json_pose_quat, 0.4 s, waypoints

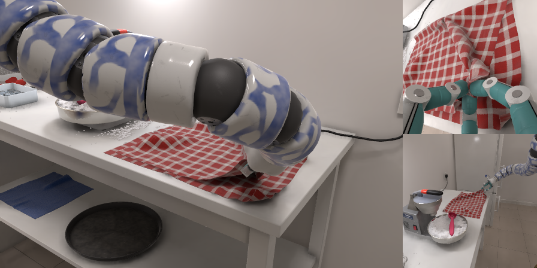R 511 -612 85, 68 48 -55, -29 -52 -81, 2, tips 0 -10 144, 8 4 143, -7 4 143. Camera -137 -893 406, 78 51 -36, 56 -83 3
{"arm": {"position": [0.511, -0.612, 0.085], "rotation": [0.389, -0.828, 0.301, -0.270], "gripper": 0.002, "thumb": [0.000, -0.010, 0.144], "index": [0.008, 0.004, 0.143], "middle": [-0.007, 0.004, 0.143]}}

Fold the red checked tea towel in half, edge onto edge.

{"arm": {"position": [0.511, -0.614, 0.045], "rotation": [0.388, -0.829, 0.300, -0.270], "gripper": 0.030, "thumb": [0.000, 0.015, 0.126], "index": [-0.023, -0.014, 0.115], "middle": [0.024, -0.014, 0.114]}}
